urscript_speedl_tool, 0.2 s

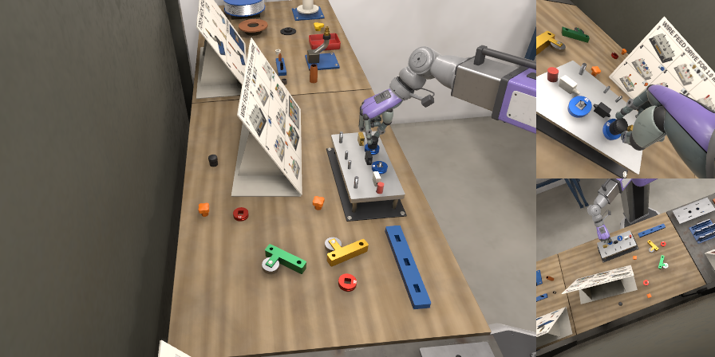R 248 719 956, 0 100 0, -100 0 -7, 0, tips 2 33 122, 28 58 122, 6 35 80, -9 31 74, -18 32 64. Base. Camera 834, -3 67 75, 100 5 0

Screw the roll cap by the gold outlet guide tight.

speedl(in_tool([0.000, 0.000, 0.000, 0.00, 0.00, 0.00]), a=5)
rq_move(254)
set_thumb([0.000, 0.000, 0.000])
set_index([-0.006, 0.006, -0.001])
set_middle([0.000, 0.000, 0.000])
set_ring([0.000, 0.000, 0.000])
set_little([0.000, 0.000, 0.000])
set_base([0.000, 0.000, 0.00])
